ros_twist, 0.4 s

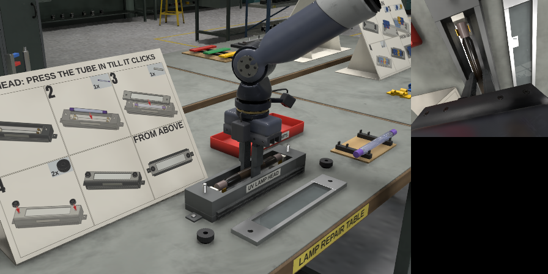R 519 -176 893, 0 0 -100, -76 65 0, 17. Base. Camera 549 700 1316, 7 -93 -37, -100 -7 0

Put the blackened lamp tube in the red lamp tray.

twist: {linear: {x: 0.000, y: 0.000, z: 0.015}, angular: {x: 0.00, y: 0.00, z: 0.00}}
gripper: {position: 0.012}
cmd_vel: {linear: {x: 0.000, y: 0.000}, angular: {z: 0.000}}
